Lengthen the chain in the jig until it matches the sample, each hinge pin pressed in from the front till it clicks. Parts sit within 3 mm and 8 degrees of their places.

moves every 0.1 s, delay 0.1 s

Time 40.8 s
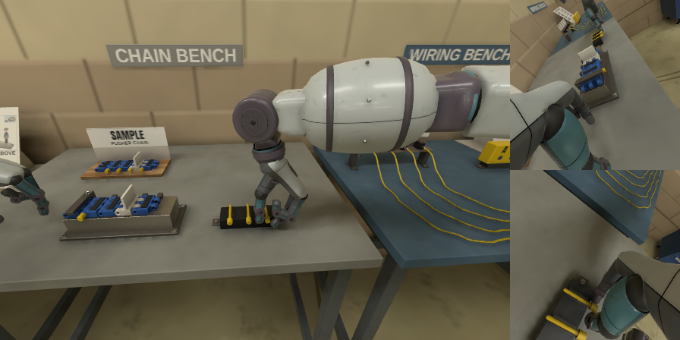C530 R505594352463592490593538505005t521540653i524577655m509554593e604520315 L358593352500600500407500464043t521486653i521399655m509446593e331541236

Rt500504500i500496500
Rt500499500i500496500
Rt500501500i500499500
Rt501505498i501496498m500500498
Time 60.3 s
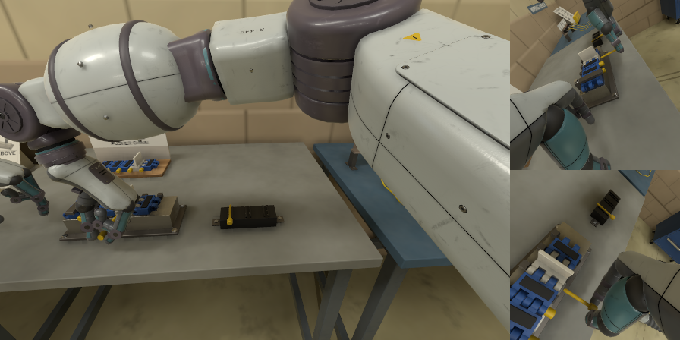C530 R420588332463592486593537503001t522542653i524571655m509554584e522507318 L358593352500600500407500464043t521486653i521399655m509446593e331541236

R501499499502498500500e502503502
Re502506503
hold
hold
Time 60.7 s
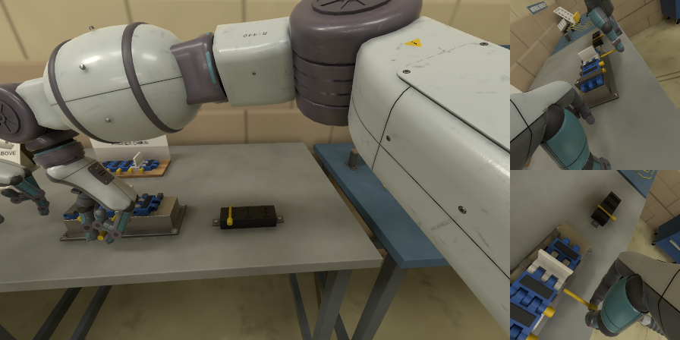C530 R420588332464592486593537505001t522542653i524571655m509554584e523508319 L358593352500600500407500464043t521486653i521399655m509446593e331541236

hold
hold
R500500501e500505502
R500500503e501510504
R499501505e501511504
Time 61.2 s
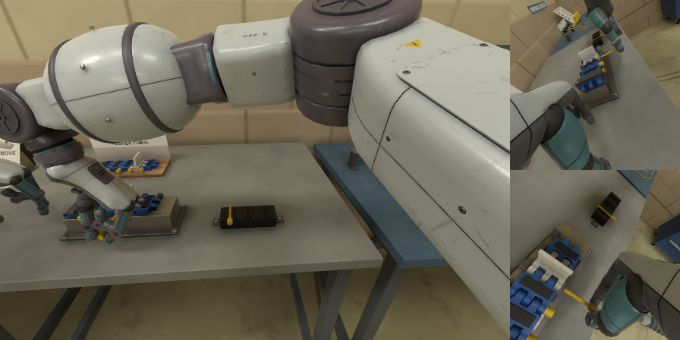C530 R420588332464592487593537505001t522542653i524571655m509554584e523509319 L358593352500600500407500464043t521486653i521399655m509446593e331541236

R499501505e500512504
R499501505e500513504
R500500505e502513504
R500500506e502510503
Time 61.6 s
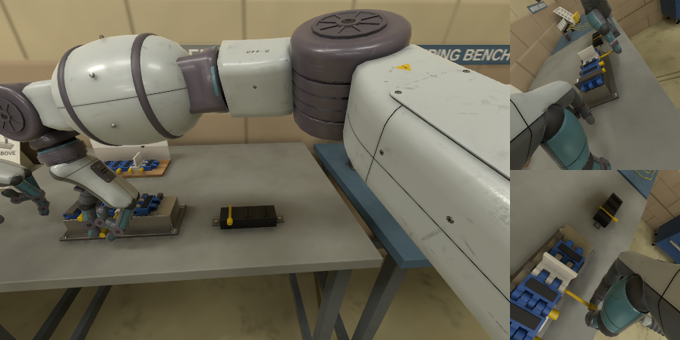C530 R420588334464592486593537505001t522542653i524571655m509554584e523514321 L358593352500600500407500464043t521486653i521399655m509446593e331541236

R500500506e499510503
R499500505e500508502
R499501505e498505501
R500501506e499501500
